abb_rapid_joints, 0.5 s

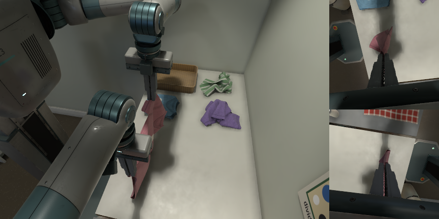R joints 82 42 -80 125 -92 98 -8, 486 -175 250, -1 0 -100, -100 -1 1, 4. L joints 93 26 -81 118 97 -98 3, 490 64 325, -1 1 -100, 100 0 -1, 3. Torso joints 778. Base. Camera 634 -385 772, -15 66 -74, 98 21 -1
T_ROB_R: MoveAbsJ [81.5,41.8,-79.7,125.3,-92.4,97.6,-7.9], vmax, fine, tool0;
T_ROB_R: g_MoveTo 3.6;
T_ROB_L: MoveAbsJ [92.6,25.9,-81.2,117.7,97.1,-97.9,2.7], vmax, fine, tool0;
T_ROB_L: g_MoveTo 3.0;
Set_torso [778.1];
Set_base [0.0,0.0,0.0];

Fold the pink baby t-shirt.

T_ROB_R: MoveAbsJ [77.3,38.7,-82.1,110.8,-99.6,93.4,-19.5], vmax, fine, tool0;
T_ROB_R: g_MoveTo 1.3;
T_ROB_L: MoveAbsJ [87.8,24.5,-84.4,103.6,88.9,-95.2,-10.7], vmax, fine, tool0;
T_ROB_L: g_MoveTo 1.0;
Set_torso [779.3];
Set_base [-0.2,-0.1,0.0];
